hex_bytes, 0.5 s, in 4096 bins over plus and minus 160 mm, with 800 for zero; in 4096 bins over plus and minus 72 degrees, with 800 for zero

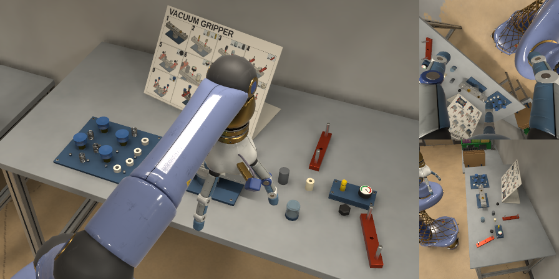R 38 730 640, 0 100 0, -99 0 12, 142, tips 0 -82 147, 71 41 147, -71 41 147. Base. Camera 1145, 1 68 73, 100 -1 0

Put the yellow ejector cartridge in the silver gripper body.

7FB8047FB800800800000800800800800800800800800800BCF3007FD
